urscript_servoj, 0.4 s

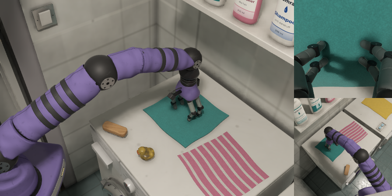R joints -35 58 7 54 -6 68 -96, 575 403 18, 0 0 -100, -73 68 0, 62, tips 18 -39 147, 18 39 147, -18 39 147, -18 -39 147. Torso joints 491. Camera 570 -466 941, -12 70 -71, 99 15 -2
servoj([-0.6080, 1.0068, 0.1261, 0.9497, -0.1128, 1.1858, -1.6736])
rq_move(130)
set_thumb([0.018, -0.039, 0.147])
set_index([0.018, 0.039, 0.147])
set_middle([-0.018, 0.039, 0.147])
set_ring([-0.018, -0.039, 0.147])
set_torso([0.491])

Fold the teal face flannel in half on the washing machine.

servoj([-0.6011, 0.8746, 0.1318, 1.2252, -0.1142, 1.0478, -1.6479])
rq_move(129)
